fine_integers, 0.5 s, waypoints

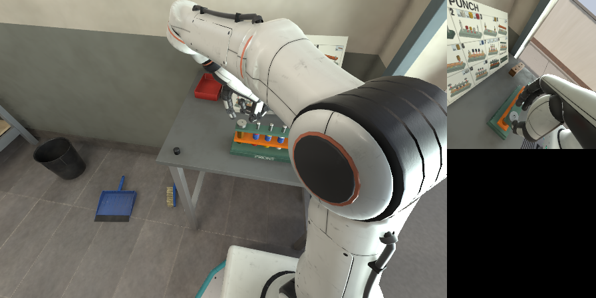R 513 207 159, -1 0 -100, 18 -98 0, 36, tips 21 38 177, 34 95 178, 9 95 178, -14 57 94, -30 55 84. Base. Camera 16 172 597, 62 12 -78, 19 -98 0
51275,20650,15908,-31282,-2804,78,3608,2105,3758,17657,3395,9480,17769,898,9511,17755,-1390,5700,9374,-3048,5535,8430,0,0,0

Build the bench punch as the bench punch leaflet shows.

51192,20646,15987,-27285,-15527,-123,3604,2133,3714,17655,3345,9505,17769,899,9504,17759,-1392,5704,9364,-2997,5566,8336,1,0,2
